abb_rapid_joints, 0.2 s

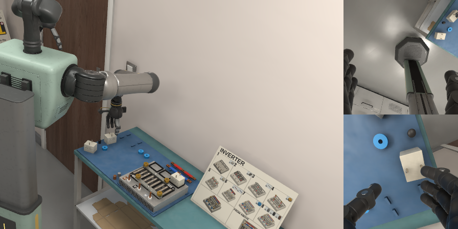R joints 78 25 -102 83 -73 -9 103, 540 -139 109, -1 -1 -100, 72 70 -1, 57, tips 0 -38 144, 23 37 146, 0 37 146, -23 37 146. L joints 151 37 -119 113 -84 46 -114, 438 211 547, 0 0 -100, 0 -100 0, 126, tips 0 76 145, 23 -74 147, 0 -74 147, -23 -74 147. Torso joints 921. Base. Camera -1084 -878 1239, 84 22 -49, 33 -93 14
T_ROB_R: MoveAbsJ [78.1,25.4,-101.6,82.8,-72.6,-8.5,103.0], vmax, fine, tool0;
T_ROB_R: g_MoveTo 56.9;
T_ROB_R: Set_thumb [0.0,-37.7,144.3];
T_ROB_R: Set_index [23.0,36.8,146.3];
T_ROB_R: Set_middle [0.0,36.8,146.3];
T_ROB_R: Set_ring [-23.0,36.8,146.4];
T_ROB_L: MoveAbsJ [150.5,37.2,-119.4,113.3,-83.8,46.2,-113.9], vmax, fine, tool0;
T_ROB_L: g_MoveTo 126.1;
T_ROB_L: Set_thumb [0.0,75.7,144.9];
T_ROB_L: Set_index [23.0,-74.1,146.5];
T_ROB_L: Set_middle [0.0,-74.1,146.5];
T_ROB_L: Set_ring [-23.0,-74.1,146.5];
Set_torso [920.7];
Set_base [0.0,0.0,0.0];

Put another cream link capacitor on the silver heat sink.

T_ROB_R: MoveAbsJ [77.9,20.6,-102.6,77.6,-71.3,-7.6,98.3], vmax, fine, tool0;
T_ROB_R: g_MoveTo 57.6;
T_ROB_R: Set_thumb [0.0,-38.2,144.3];
T_ROB_R: Set_index [23.0,37.2,146.3];
T_ROB_R: Set_middle [0.0,37.2,146.4];
T_ROB_R: Set_ring [-23.0,37.2,146.4];
T_ROB_L: MoveAbsJ [150.5,37.2,-119.3,113.4,-83.7,46.1,-113.7], vmax, fine, tool0;
